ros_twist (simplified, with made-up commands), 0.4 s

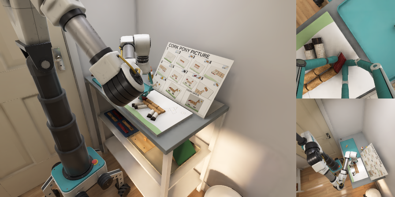R 381 -244 35, 0 0 -100, 96 30 0, 11, tips 0 -28 199, 4 1 200, -4 1 200. Base. Camera -180 -805 532, 61 57 -55, 68 -73 0

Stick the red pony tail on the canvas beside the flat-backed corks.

twist: {linear: {x: 0.001, y: -0.002, z: -0.011}, angular: {x: 0.00, y: 0.01, z: 0.00}}
gripper: {position: 0.017}
thumb: {thumb_x: 0.000, thumb_y: 0.000, thumb_z: 0.000}
index: {index_x: 0.000, index_y: 0.000, index_z: 0.000}
middle: {middle_x: 0.000, middle_y: 0.000, middle_z: 0.000}
cmd_vel: {linear: {x: 0.000, y: 0.000}, angular: {z: 0.000}}
